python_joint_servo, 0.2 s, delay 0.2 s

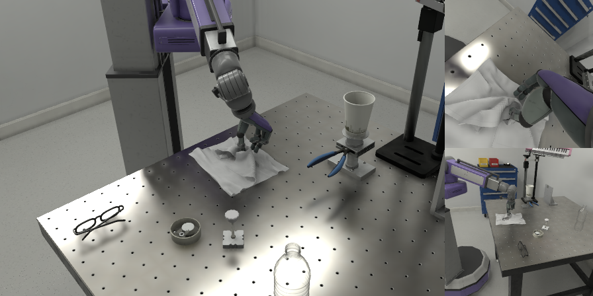R joints 72 74 67 21 -82 -115, 247 -454 34, -20 -16 -97, 76 60 -26, 26, tips 15 27 122, 23 68 122, 7 68 123, -9 31 78, -18 32 69. Torso joints 709. Camera 336 -1621 805, -12 83 -55, 99 11 -5
arm.servo_j([1.256, 1.288, 0.067, 0.362, -1.436, -2.003])
arm.gripper.move(0.026)
arm.move_thumb(0.015, 0.027, 0.122)
arm.move_index(0.023, 0.068, 0.122)
arm.move_middle(0.007, 0.068, 0.123)
arm.move_ring(-0.009, 0.031, 0.078)
arm.move_little(-0.018, 0.032, 0.069)
torso.move(0.709)

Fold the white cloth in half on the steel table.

arm.servo_j([1.259, 1.322, 0.063, 0.364, -1.472, -1.994])
arm.gripper.move(0.024)
arm.move_thumb(0.015, 0.028, 0.122)
arm.move_index(0.023, 0.067, 0.123)
arm.move_middle(0.006, 0.067, 0.123)
arm.move_ring(-0.009, 0.031, 0.077)
arm.move_little(-0.018, 0.033, 0.071)
